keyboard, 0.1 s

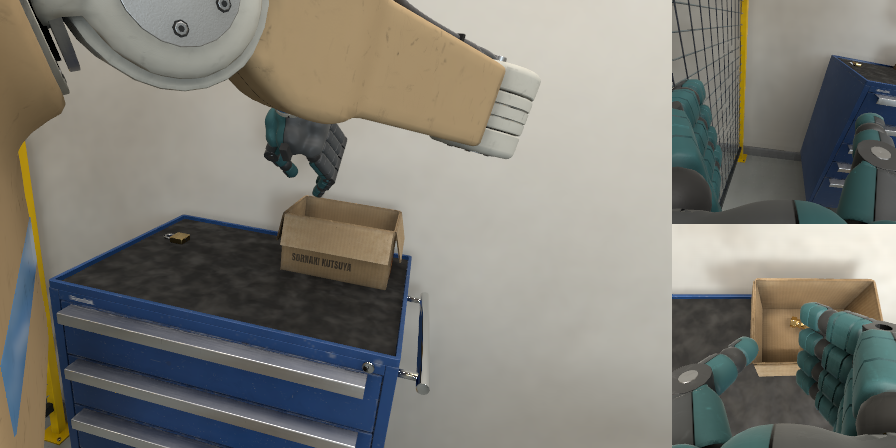R -37 177 847, 20 74 64, 97 -4 -25, 45, tips 0 -43 181, 43 27 183, 14 27 183, -14 27 183, -43 27 183. L -881 385 400, 22 7 97, 96 -18 -21, 156, tips 0 97 180, 43 -93 183, 14 -93 183, -14 -93 183, -43 -93 183. Camera 1381, 3 32 95, 99 -11 0

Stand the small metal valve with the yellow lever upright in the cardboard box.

R> z5
